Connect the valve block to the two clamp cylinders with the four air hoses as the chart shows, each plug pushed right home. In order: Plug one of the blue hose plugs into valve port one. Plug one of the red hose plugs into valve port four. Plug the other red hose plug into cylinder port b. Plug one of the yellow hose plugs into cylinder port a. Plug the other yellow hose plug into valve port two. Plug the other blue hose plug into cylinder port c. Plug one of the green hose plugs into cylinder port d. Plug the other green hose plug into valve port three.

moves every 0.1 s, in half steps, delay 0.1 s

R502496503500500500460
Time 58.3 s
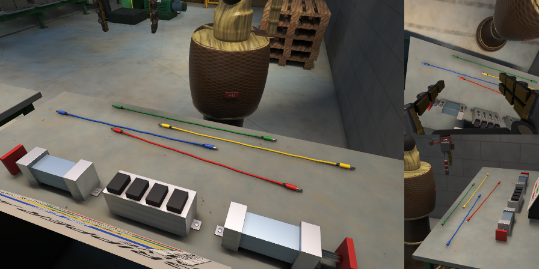C539 R446551440499600500600501503132e512425498

R507502500500498500460
R513510494499496498460
R527524483499488498500
R542540470500478500500
R557556460500470500460
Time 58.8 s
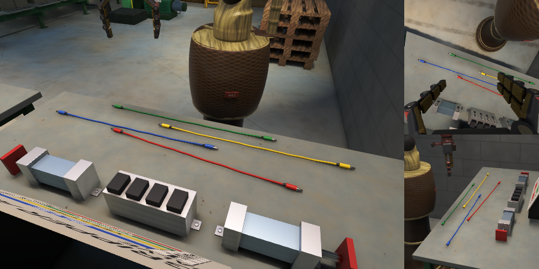C539 R449555437500600500600500509123e511426497

R566564451498462501460
R569568449497458500460
R572570449497458500460
R570570450497458500460
R569570449497456500460
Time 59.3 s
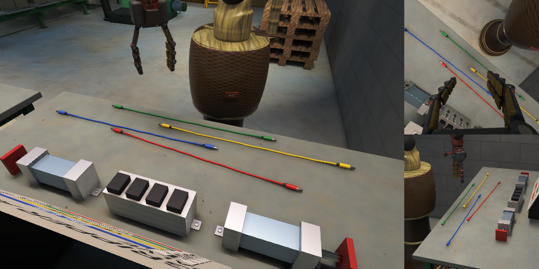C539 R466574423500600501590500543077e510430485

R571570448499456498460
R571570447499456498468
R571570448497458500500
R569572449497460500500
R569570449497460500500
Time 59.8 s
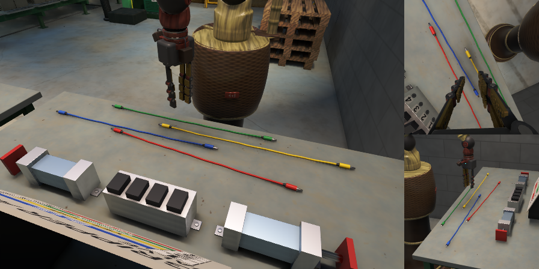C539 R485593409499600501567500574032e510439468

R567568450496458498500
R558562454496460498500
R549556463499464498500
R538544471497474500500
R527532479497482500500
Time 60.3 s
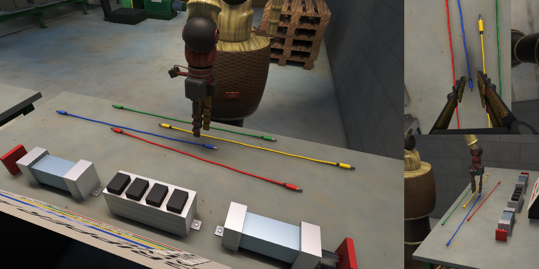C539 R500611396500600501537499593032e514451450

R516520488497490500500
R509508496499496498500
R503502500
hold
hold
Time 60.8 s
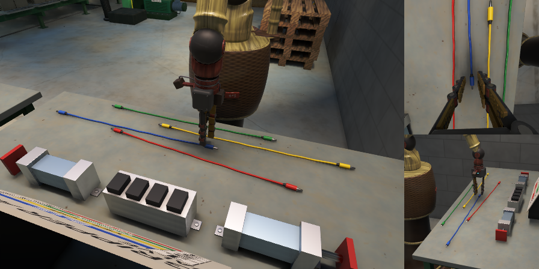C539 R503615394500600500531500595032e516456445

hold
R501496502
hold
R502494503
hold
R500494503
R500496503
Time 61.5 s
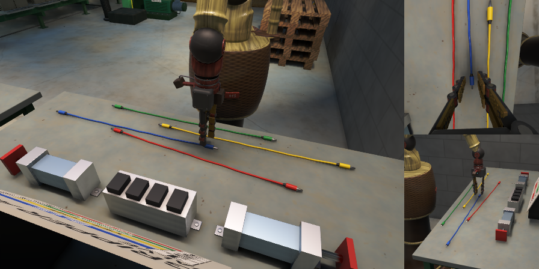C539 R503615394500600500532500595032e516455446

hold
hold
R501506502
R502516503500500500491
R502524503
R501524502
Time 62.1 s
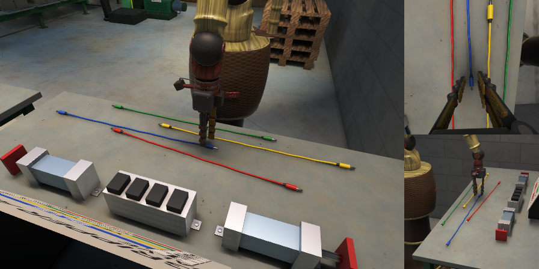C539 R503618394500600501532499595032e516457445

R501520502
R501512502
hold
hold
R500496503498500501477
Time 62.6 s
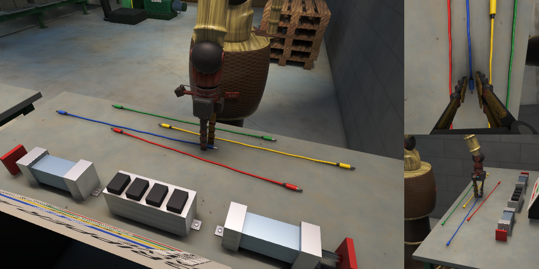C539 R504622394500600500532499595023e515460442

hold
hold
hold
hold
hold
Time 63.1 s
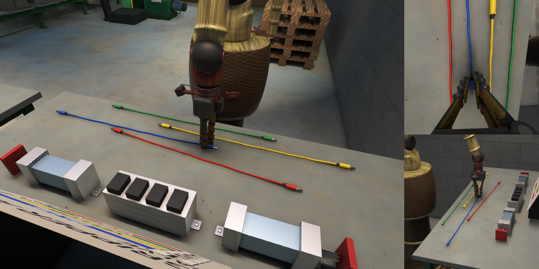C539 R504622394500600500532500595013e515460442

hold
hold
R500484497500502500500
R498472494500506500500
R499458491500522500500
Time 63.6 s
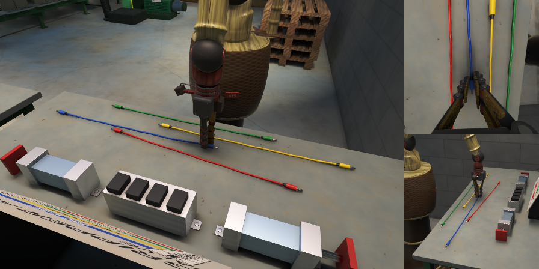C539 R504620393500600500533500595013e515459443

R499452488500540500500
R498446477500552500500
R496446466502558499500
R493454451502562499500
R490470444500564500500
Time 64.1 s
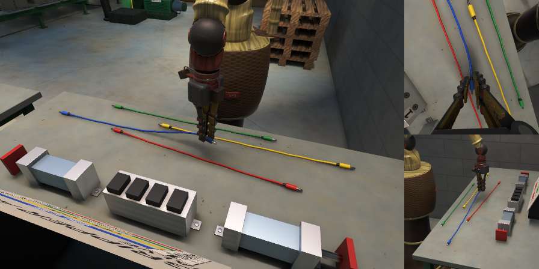C539 R503607387500600500568500573013e517453447

R490484438500564500500
R491490435500564500500
R490494434498564501500
R488498435498562501500
R489502439498562501500
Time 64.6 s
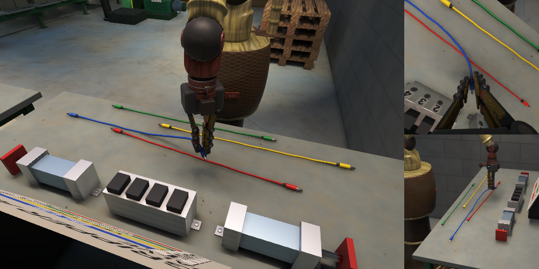C539 R500605370500600501597500523013e516458441

R489506439498562501500
R490514444498558501500
R490520451497550500500
R491526463497532500500
R492528474498514501500
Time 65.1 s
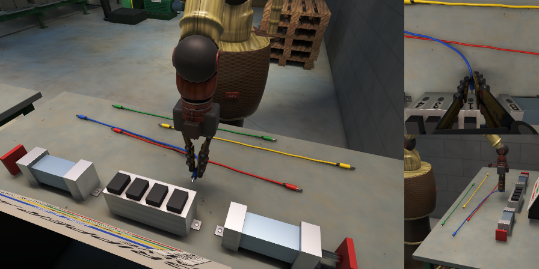C539 R497609354500600500596500473013e514468431

R494520485498504501500
R497508492
hold
hold
hold
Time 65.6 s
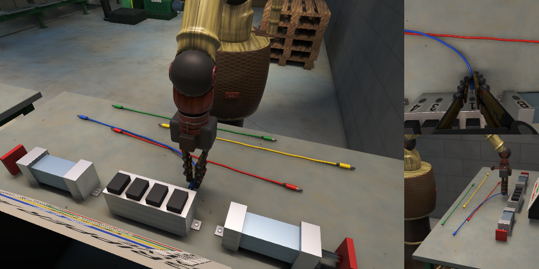C539 R496613351500600500595500469013e513473428

hold
R500498497
R498496494
R497496492
R497496492
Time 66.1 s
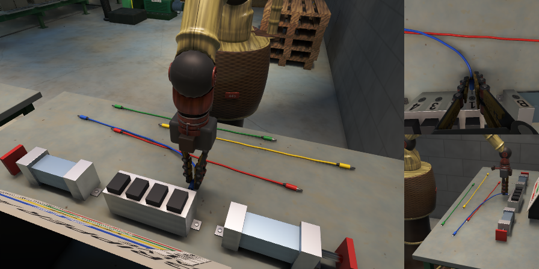C539 R495613350500600500595500469013e513473427

R497496492
R497496492
R497496492
R498496494
R500496493
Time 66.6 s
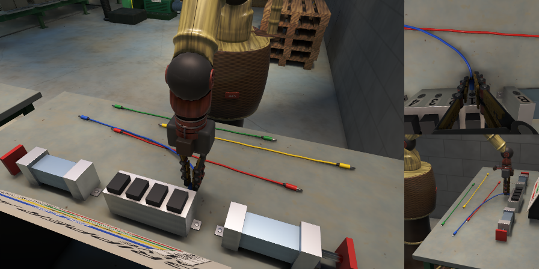C539 R494613347500600500595500469013e512475426

R498496494
R499496496
hold
hold
hold
R499494496
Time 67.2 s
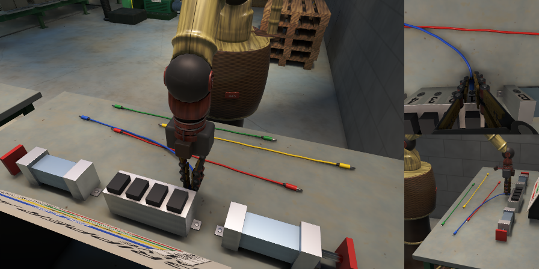C539 R494613346500600500595500469013e512476425

R497494492
R496494488
R495494486
R496492483
R497492485
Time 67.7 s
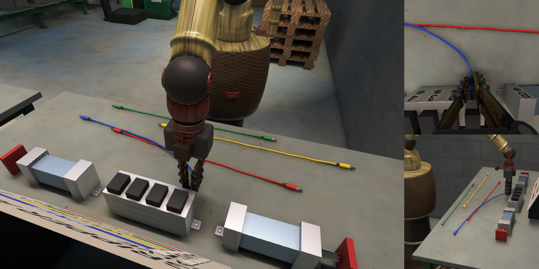C539 R493613345500600501595500469013e512478424

R494492482
R492490479496500501500
R493490476
R490490473
hold
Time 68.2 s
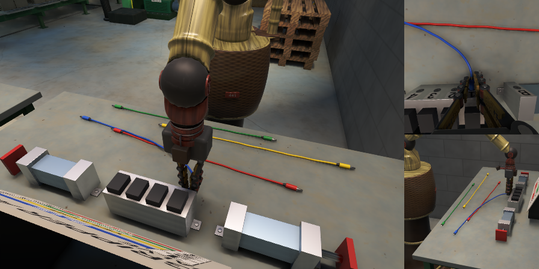C539 R493613343501600503595500469013e511480423

R493488480
hold
hold
R499492491
R500496500
R502498506
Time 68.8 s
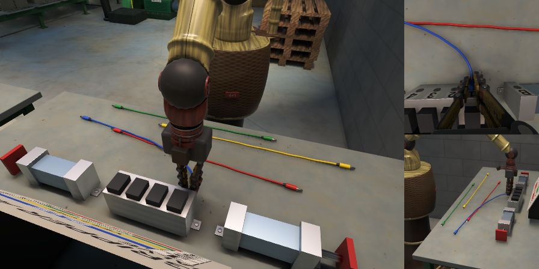C539 R493613343500600502595500469013e511481423

R503498508
hold
hold
hold
R502496503
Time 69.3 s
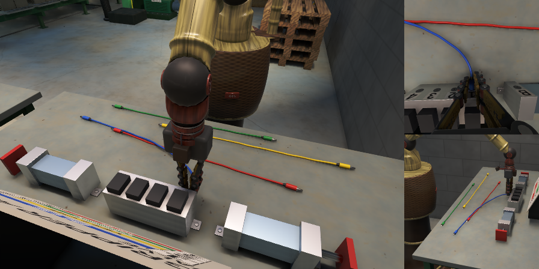C539 R493614343500600500595500469013e512478424

R500494500500500500519
R500494497
hold
hold
R501496502
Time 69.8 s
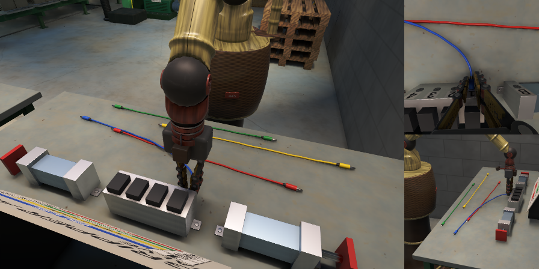C539 R493613343500600500595500469018e512478424

hold
hold
hold
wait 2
R501484504
R503470510500502500500
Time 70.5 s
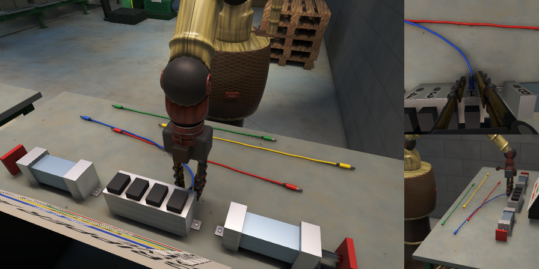C539 R493613343500600500595500469032e512478424

R508458531500510500500
R509458557500522500500
R481470580500538500500
R447484591502554499500
R420496591502562499500
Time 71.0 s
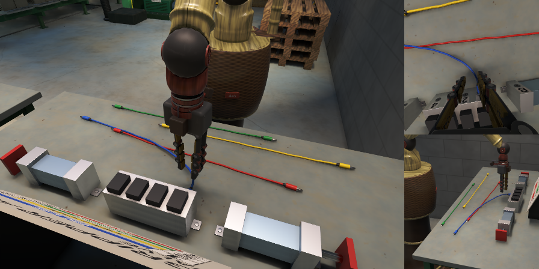C539 R491605356500600499587500450032e512467432

R411500585502562499500
R407500583503560500500
R408500585503562500500
R410498584501562502500
R411498585501562502500
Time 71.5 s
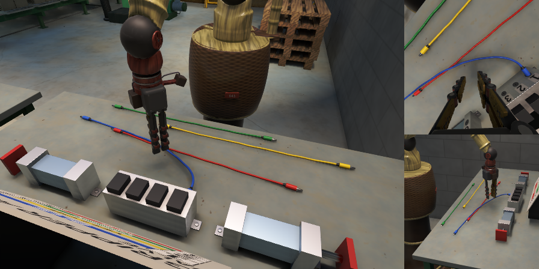C539 R467606378501600500545499411032e499461443

R410498584501562502500
R411500582501562502500
R415502580501560502500
R418504575503558500500
R430516564503550500500
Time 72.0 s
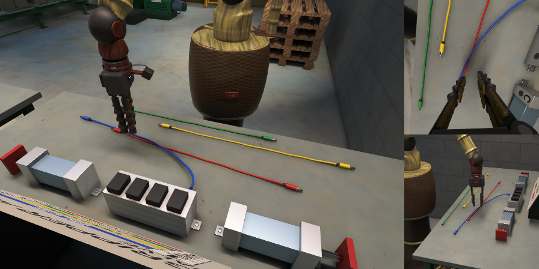C539 R443607400501600499491499400032e487458454

R444528552501542502500
R462530537502532503500
R477526523502522503500
R489516513501510502500
R497506507
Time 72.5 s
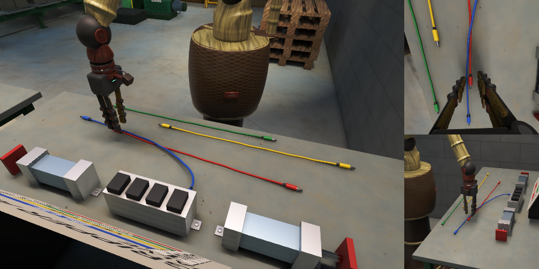C539 R431614410500600501460501408032e477462458

R500498503
hold
hold
R502506503498502501488
R503516505
R505526507500502500500
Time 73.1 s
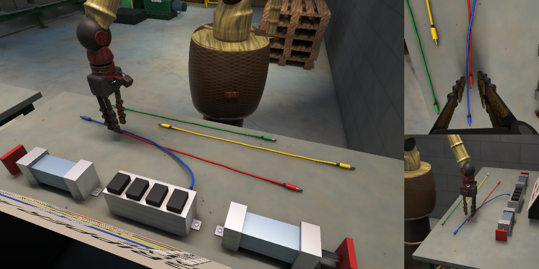C539 R431615411500600500460500408032e476463458

R503528505
R502522503
R501512502
hold
R504502502500500500480
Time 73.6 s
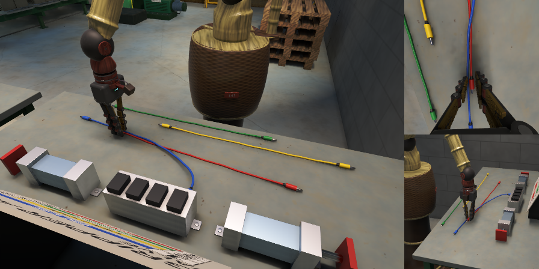C539 R431621411500600500459500409020e474467456

hold
hold
R501502502
hold
hold
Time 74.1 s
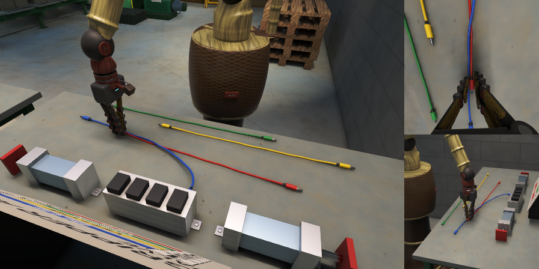C539 R431621411500600501459501409013e474468456

hold
hold
hold
hold
R503500500
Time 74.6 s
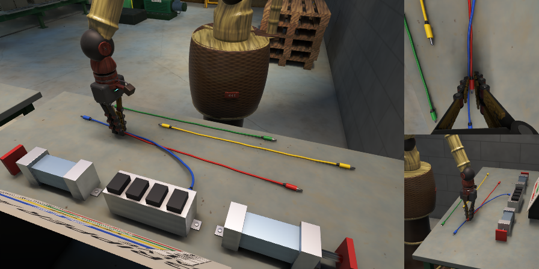C539 R431621411500600501459501409013e474468456

R504490499
R507476495498494501500
R510458493498480501500
R513444491500464500500
R521436481500450500500
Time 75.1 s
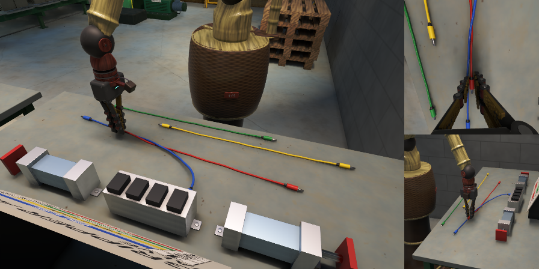C539 R432618410500600500465500406013e476465457

R527438466500444500500
R539452451502442499500
R546470443502440499500
R549486438499440498500
R548494439499440498500
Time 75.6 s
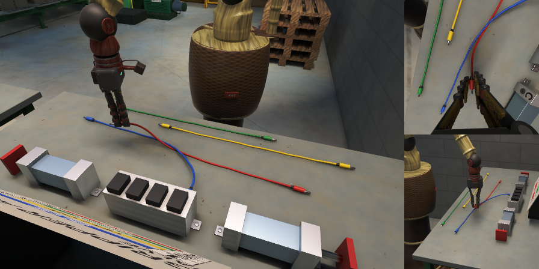C539 R440605400499600501514501401013e485458455

R548496439499440498500
R549496441497442500500
R549496441497442500500
R549496441499440498500
R549500438500440500500
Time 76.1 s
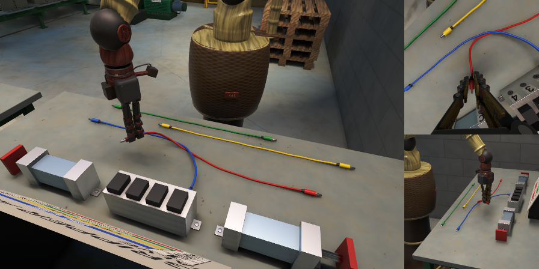C539 R452605383500600500564500423013e491461447

R545504436498442501500
R533514440497446500500
R520524449499454498500
R507530461499472498500
R496528471497488500500
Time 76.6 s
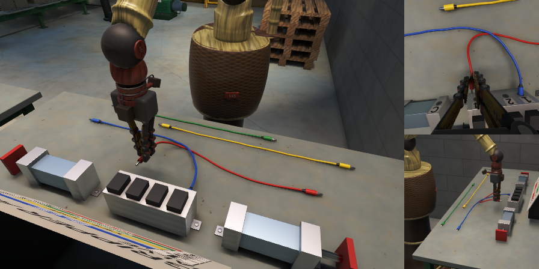C539 R462608367500600501593500464013e496469437

R494518485
R497506495
R501498502
hold
hold
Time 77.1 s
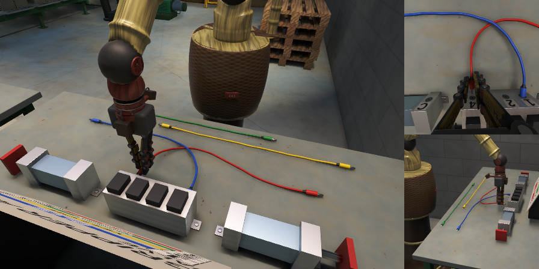C539 R461613362500600500595500469013e494474434

hold
R499496496
R500496493
R499496491
R499496491
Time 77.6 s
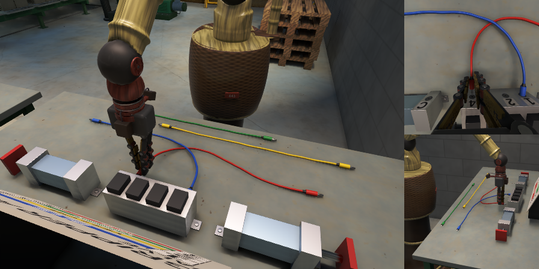C539 R461613361500600500595500469013e494474434

R499496491
R500496493
R499496491
R497494492
R499496496
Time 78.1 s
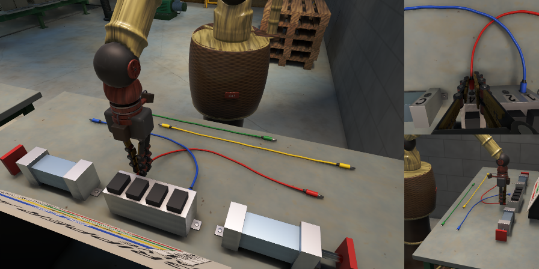C539 R460613358500600500595500469013e494476432

hold
hold
hold
hold
R499494496
R497494492
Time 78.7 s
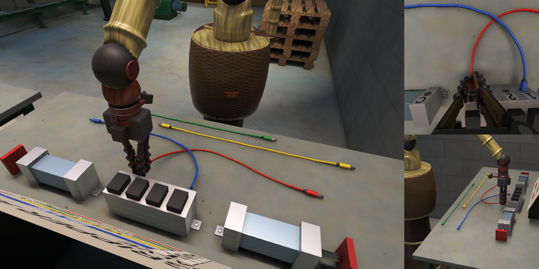C539 R460613357500600500595500469013e494477432

R495494489
R495494486
R495492486
R495492486
R494492482
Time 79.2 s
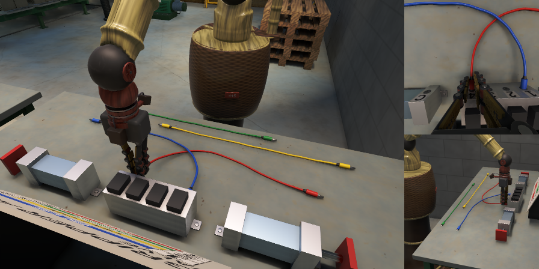C539 R459613356501600501595500469013e493479431

R493490480
R493490476
R492490474
R493488480
hold
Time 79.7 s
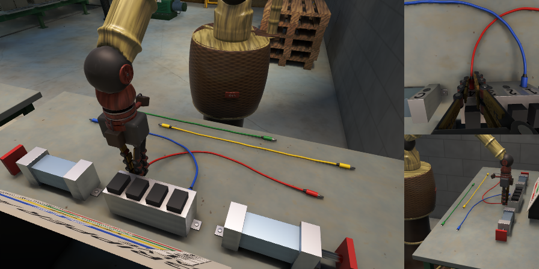C539 R459613355501600503595500469013e493481429

hold
R496492491
R500496500
R501498504
R502498506
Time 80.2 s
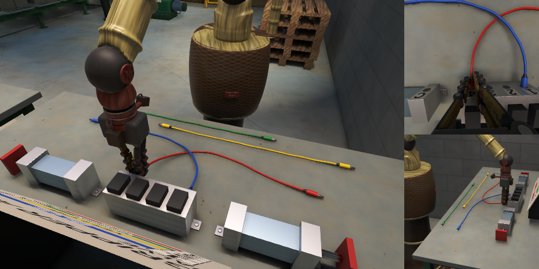C539 R459613355501600501595500469013e493480430

hold
hold
hold
R501496502
R500494497500500500519
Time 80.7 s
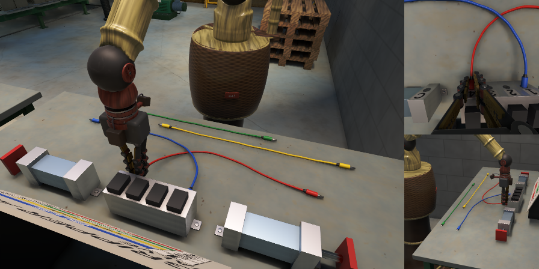C539 R459613355500600500595500469013e493478431

hold
hold
hold
hold
hold
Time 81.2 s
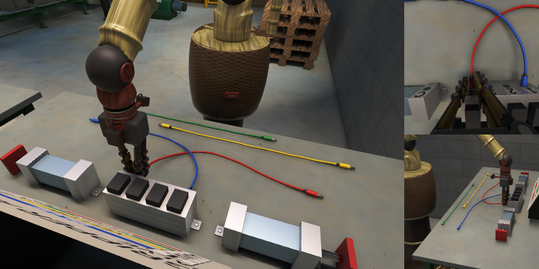C539 R458613354500600500595500469024e493479430

hold
hold
hold
R502484503
R504472509
R514460530500494500500
